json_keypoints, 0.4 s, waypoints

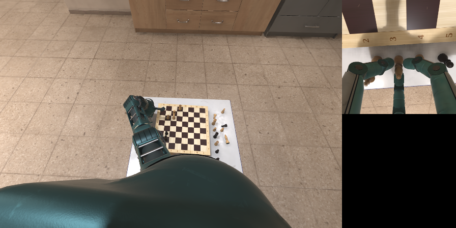R 489 306 435, 0 0 -100, -95 31 0, 18, tips 0 -18 152, 15 9 152, -15 8 152. Camera 94 23 1264, 48 17 -86, 34 -94 0
{"arm": {"points": [489.4, 306.3, 555.1, 507.1, 300.4, 435.0, 470.7, 312.4, 435.2], "thumb": [0.0, -18.4, 151.8], "index": [14.8, 8.5, 151.7], "middle": [-14.7, 8.5, 152.1]}}

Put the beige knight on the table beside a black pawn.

{"arm": {"points": [489.4, 306.4, 560.1, 512.0, 298.9, 440.0, 466.0, 314.1, 440.2], "thumb": [0.0, -22.9, 152.8], "index": [19.9, 11.2, 152.7], "middle": [-19.8, 11.4, 152.1]}}
